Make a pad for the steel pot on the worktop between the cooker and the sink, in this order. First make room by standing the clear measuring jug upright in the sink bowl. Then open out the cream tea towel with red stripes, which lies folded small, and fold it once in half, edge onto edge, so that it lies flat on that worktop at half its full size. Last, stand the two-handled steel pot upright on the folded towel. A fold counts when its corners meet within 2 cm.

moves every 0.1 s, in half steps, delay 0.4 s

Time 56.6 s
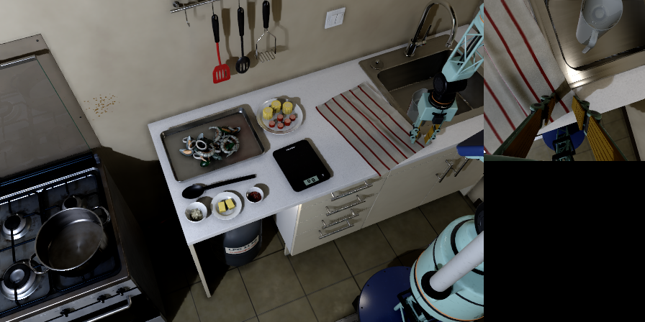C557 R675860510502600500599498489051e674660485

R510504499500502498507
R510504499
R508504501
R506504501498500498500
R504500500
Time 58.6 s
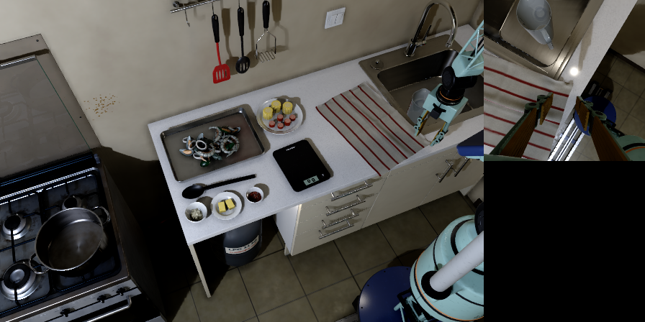C557 R675847504501600500564500423061e675649471

hold
R506522501498500500463
R512542501
R512550503
R506542501
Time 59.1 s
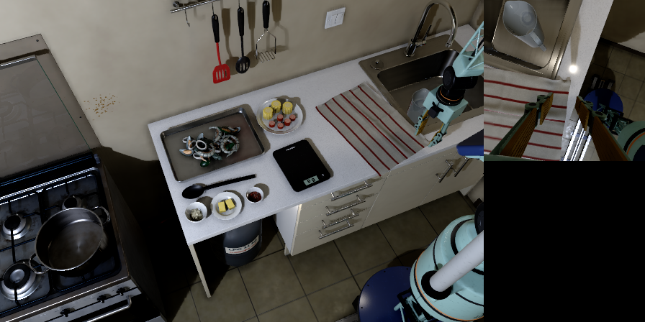C557 R674846503500600500553500415061e675648470

R502538498
R502536500
R502522500
R500506500502502500500
hold
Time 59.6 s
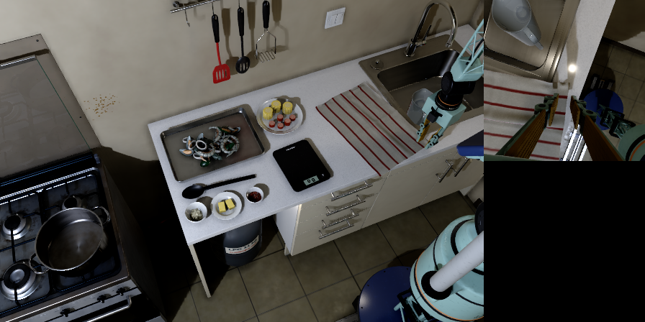C557 R676855503500600499553499415026e676655479

R500504498500500500475
hold
hold
hold
hold
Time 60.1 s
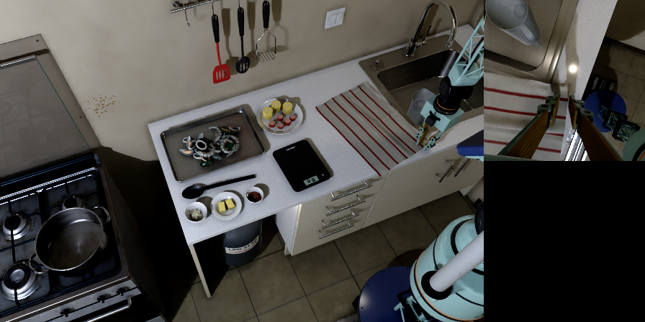C557 R676860504500600500552500415024e676659483

hold
R500498502
R497486506
R495474508
R493466509
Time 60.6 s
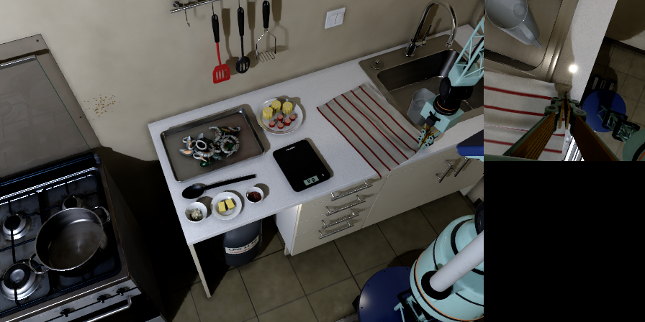C557 R676860503500600500552500415002e676659484

R493466511
R495478508
hold
hold
hold
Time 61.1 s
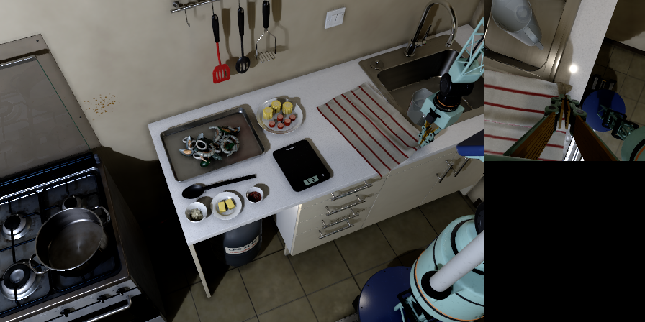C557 R675856504500600500552500415002e676656480

hold
R493480511
R485458527
R474438544
R466432559
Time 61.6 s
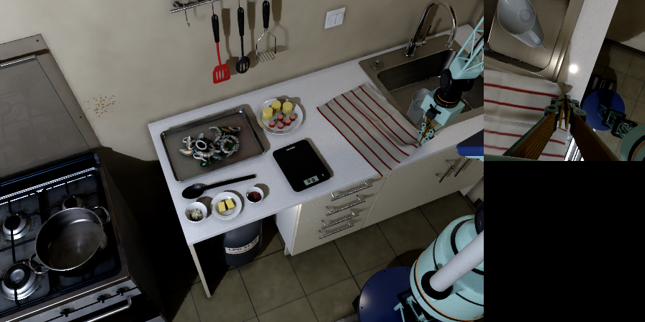C557 R675853506500600500552500415002e675654477

R457430570
R452436580
R448448588
R445458591
R445466595
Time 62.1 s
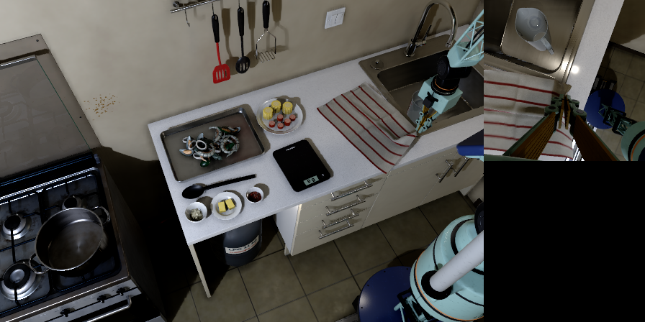C557 R670841514500600500552500415002e672647469

R443476597
R441490599
R440506601
R443524599
R445536595
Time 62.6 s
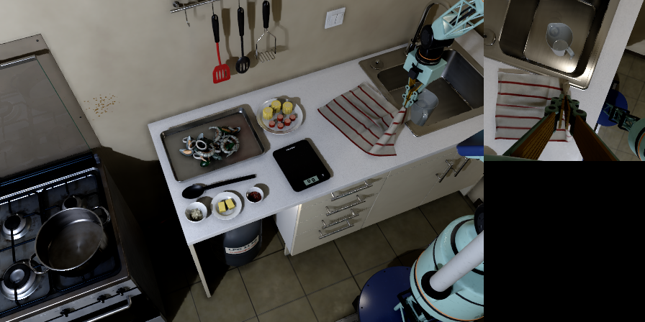C557 R656827537501600499552498415002e665648469

R447548592
R448554586
R455560574
R462560565
R467562555
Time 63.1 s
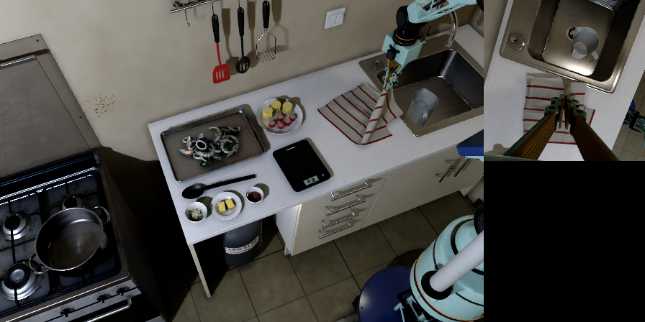C557 R641829563501600497552497415002e656661483

R471562548
R476554538
R483540527
R493522513
hold
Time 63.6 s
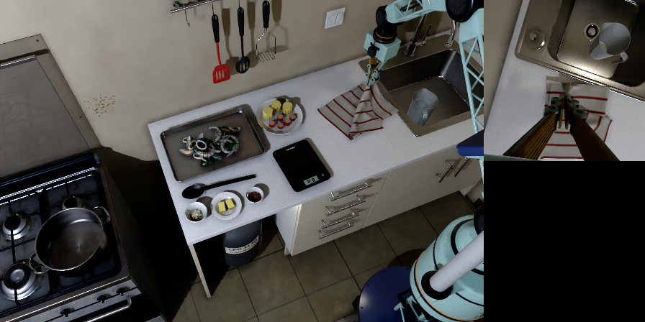C557 R630843582501600498552498415002e649679499

hold
hold
hold
R495516508
R491530513
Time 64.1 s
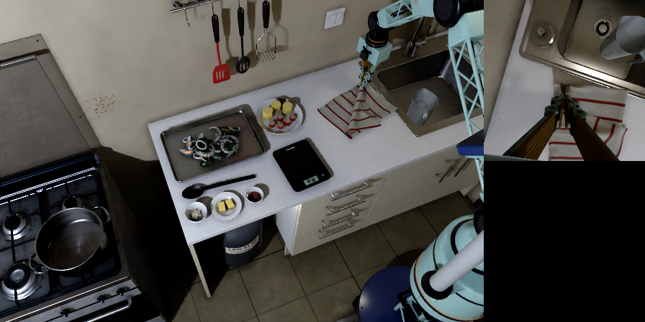C557 R626852588500600500552500415002e646687504

R489540515
R491532513502500500518
hold
R497502506
R488496517
